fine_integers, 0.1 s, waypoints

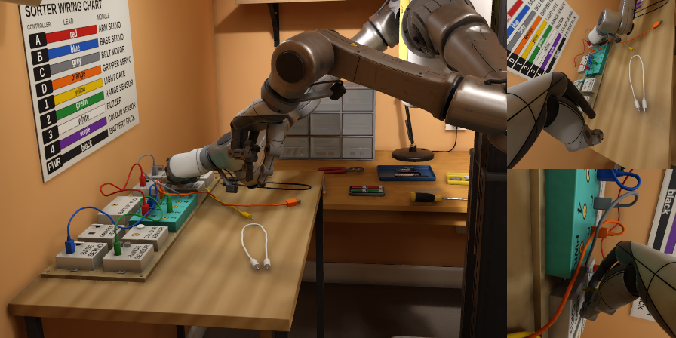R 693 27 49, 39 -75 -53, 91 41 7, 0, tips 18 39 121, 19 60 122, 7 49 68, -11 47 60. L 399 519 224, 12 12 -98, -70 71 0, 10, tips 15 -32 134, 17 -69 135, 7 -47 80, -11 -43 71. Base. Camera 216 1546 545, 17 -94 -28, -99 -17 -4
69339,2678,4928,12219,18214,-5843,0,1777,3856,12130,1921,6033,12233,711,4851,6766,-1091,4729,5962,39868,51888,22352,-11322,27565,1005,1049,1543,-3163,13422,1655,-6939,13515,702,-4724,8015,-1061,-4341,7118,0,0,0

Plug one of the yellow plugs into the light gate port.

69412,2554,3841,12217,18239,-5860,46,1977,6759,10636,2427,3530,10535,709,4853,6709,-1091,4726,5969,39984,51903,22306,-11325,27573,1010,1091,1527,-3162,13420,1608,-7048,13510,696,-4732,8032,-1064,-4362,7099,3,-1,0
